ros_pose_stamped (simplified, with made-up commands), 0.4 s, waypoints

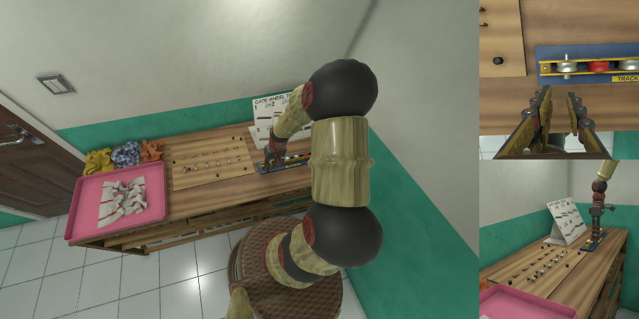R 455 -101 92, 0 0 -100, 0 -100 0, 23. Base. Camera 41 173 932, 50 -13 -85, -25 -97 0
pose: {position: {x: 0.4551, y: -0.1006, z: 0.0918}, orientation: {x: 1.000, y: 0.002, z: 0.002, w: 0.001}}
gripper: {position: 0.0226}
base: {forward: 0.0000, left: 0.0000, turn_left: 0.000}

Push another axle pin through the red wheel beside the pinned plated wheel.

pose: {position: {x: 0.5341, y: 0.0393, z: 0.0882}, orientation: {x: 1.000, y: 0.002, z: 0.000, w: -0.001}}
base: {forward: -0.0001, left: -0.0001, turn_left: 0.000}
